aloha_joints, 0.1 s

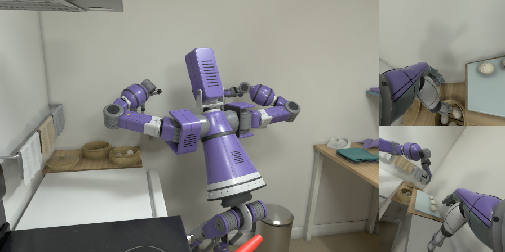R joints -63 76 128 140 126 -46 -8, 353 -198 294, 31 35 -88, 59 66 47, 96, tips 15 -12 123, 21 106 124, 4 106 125, -13 107 122. L joints 136 59 -76 121 -109 96 -111, 507 218 251, 8 1 -100, -98 -20 -8, 57, tips 15 -11 125, 24 -82 126, 7 -83 125, -10 -40 66. Torso joints 368. Base. Camera -1124 892 724, 81 -51 -29, -53 -85 2
[2.374, 1.030, -1.327, 2.111, -1.908, 1.678, -1.935, 0.59, 0.015, -0.011, 0.125, 0.024, -0.082, 0.126, 0.007, -0.083, 0.125, -0.010, -0.040, 0.066, -1.095, 1.333, 2.239, 2.439, 2.199, -0.811, -0.136, 1.00, 0.015, -0.012, 0.123, 0.021, 0.106, 0.124, 0.004, 0.106, 0.125, -0.013, 0.107, 0.122, 0.368, 0.000, 0.000, 0.000]

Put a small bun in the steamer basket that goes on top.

[2.389, 0.845, -1.368, 2.011, -1.935, 1.768, -1.785, 0.60, 0.015, -0.010, 0.125, 0.024, -0.083, 0.126, 0.007, -0.083, 0.125, -0.010, -0.040, 0.065, -1.101, 1.328, 2.226, 2.444, 2.197, -0.799, -0.145, 1.00, 0.015, -0.012, 0.123, 0.021, 0.106, 0.124, 0.004, 0.106, 0.125, -0.013, 0.107, 0.122, 0.372, 0.000, 0.000, 0.000]
